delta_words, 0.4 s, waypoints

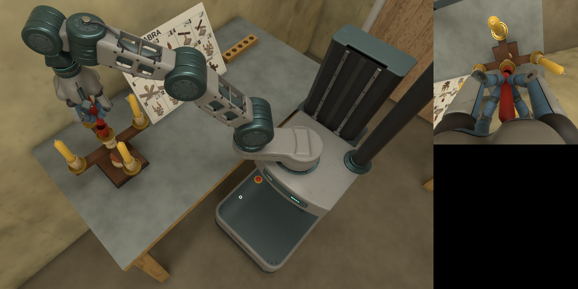R -327 631 481, 1 100 0, -97 1 24, 15, tips 0 -16 157, 17 0 157, 0 18 157, -18 0 157. Base. Camera 938, 1 86 52, 100 -1 0

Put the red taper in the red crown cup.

R left 5 down 4 tipaway 0 close 15t500507497i489500495m499486493r512500495 B500500500
